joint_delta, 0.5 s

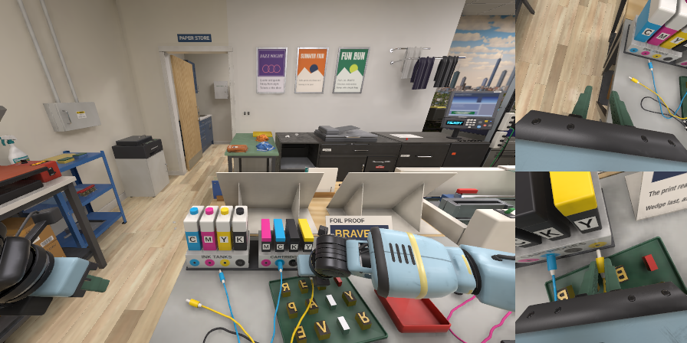R joints 105 36 -103 102 53 -66 77, 575 -162 38, 50 0 -87, 0 -100 0, 13. L joints 118 79 -85 139 -105 83 -119, 413 320 204, 50 0 -87, 0 -100 -1, 33. Torso joints 464. Base. Head 0 22. Camera 169 0 539, 93 0 -38, 0 -100 0

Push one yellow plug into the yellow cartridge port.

R501494504480509505485487 E500499
